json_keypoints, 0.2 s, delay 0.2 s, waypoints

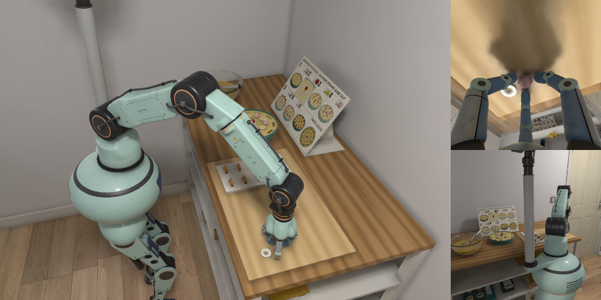R 424 -439 32, 1 -1 -100, 55 -83 1, 34, tips 0 -25 146, 22 12 146, -22 12 147. Base. Camera 104 -980 921, 21 74 -63, 96 -27 0
{"arm": {"points": [423.6, -438.3, 151.6, 409.3, -416.3, 31.3, 439.3, -461.6, 31.8], "thumb": [0.0, -25.2, 146.2], "index": [21.6, 12.2, 146.5], "middle": [-22.2, 12.4, 146.8]}, "base": [0.0, 0.0, 0.000]}

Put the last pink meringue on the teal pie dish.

{"arm": {"points": [423.6, -438.4, 145.8, 410.8, -418.4, 25.6, 438.4, -459.2, 26.0], "thumb": [0.0, -19.7, 146.2], "index": [16.6, 9.3, 146.4], "middle": [-17.2, 9.3, 146.6]}, "base": [0.0, 0.2, 0.000]}
